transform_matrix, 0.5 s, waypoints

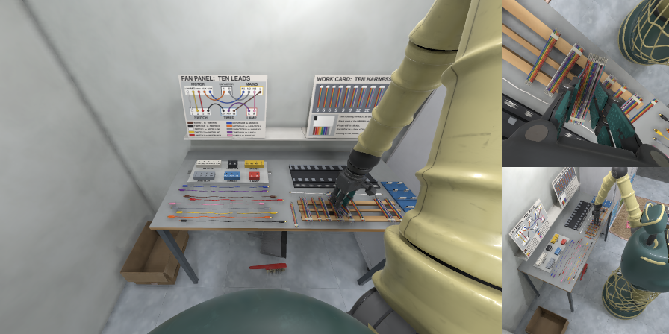R 439 -516 80, 0 2 -100, -4 100 2, 28. Base. Head -18 40. Camera 131 -27 638, 73 -24 -64, -31 -95 0
matrix: -0.999 -0.037 0.004 0.439 -0.037 0.999 0.016 -0.516 -0.005 0.015 -1.000 0.080; gripper: 0.028
base: 0.000 0.000 0.000
head: -0.315 0.699

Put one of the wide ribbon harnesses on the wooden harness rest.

matrix: -0.966 0.257 0.001 0.406 0.257 0.966 0.005 -0.643 0.000 0.005 -1.000 0.077; gripper: 0.021
